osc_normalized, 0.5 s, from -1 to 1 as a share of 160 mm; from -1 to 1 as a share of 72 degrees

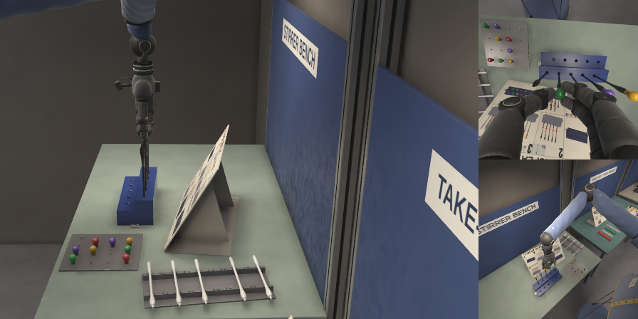R 692 -19 287, 0 0 -100, 29 96 0, 8, tips 0 -16 177, 15 14 178, -15 15 178. Base. Camera 268 -1819 866, 36 87 -34, 93 -37 3

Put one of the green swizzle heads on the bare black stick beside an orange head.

[0.011, 0.014, -0.004, 0.000, 0.000, 0.000, 1.00, 0.000, 0.000, 0.000, 0.000, 0.000, 0.000, 0.000, 0.000, 0.000, 0.000, 0.000, 0.000]
